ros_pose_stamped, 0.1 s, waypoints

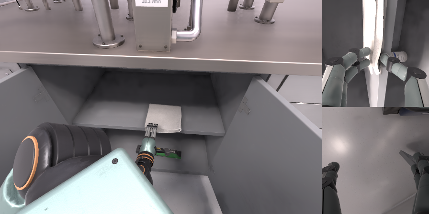R 328 -237 288, 0 0 -100, 0 100 0, 126, tips 0 -75 146, 12 74 147, -12 74 147. L 346 400 419, 72 65 -23, -17 -15 -97, 17, tips 0 17 145, 12 -16 147, -12 -17 146. Head 50 44. Camera 103 63 961, 46 55 -70, 76 -64 0
right_pose: {position: {x: 0.3278, y: -0.2374, z: 0.2882}, orientation: {x: 0.000, y: -1.000, z: 0.000, w: 0.001}}
right_gripper: {position: 0.1261}
right_thumb: {thumb_x: 0.0000, thumb_y: -0.0749, thumb_z: 0.1456}
right_index: {index_x: 0.0115, index_y: 0.0736, index_z: 0.1467}
right_middle: {middle_x: -0.0115, middle_y: 0.0736, middle_z: 0.1467}
left_pose: {position: {x: 0.3456, y: 0.4000, z: 0.4191}, orientation: {x: -0.715, y: 0.321, z: -0.251, w: 0.568}}
left_gripper: {position: 0.0167}
left_thumb: {thumb_x: 0.0000, thumb_y: 0.0173, thumb_z: 0.1453}
left_index: {index_x: 0.0115, index_y: -0.0162, index_z: 0.1465}
left_middle: {middle_x: -0.0115, middle_y: -0.0168, middle_z: 0.1464}
head: {pan: 0.870, tilt: 0.769}

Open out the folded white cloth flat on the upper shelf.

right_pose: {position: {x: 0.3282, y: -0.2374, z: 0.2883}, orientation: {x: 0.000, y: -1.000, z: 0.000, w: 0.001}}
left_pose: {position: {x: 0.3445, y: 0.3994, z: 0.4196}, orientation: {x: -0.719, y: 0.316, z: -0.251, w: 0.566}}
left_gripper: {position: 0.0090}
left_thumb: {thumb_x: 0.0000, thumb_y: 0.0123, thumb_z: 0.1453}
left_index: {index_x: 0.0115, index_y: -0.0112, index_z: 0.1465}
left_middle: {middle_x: -0.0115, middle_y: -0.0119, middle_z: 0.1464}
head: {pan: 0.868, tilt: 0.774}
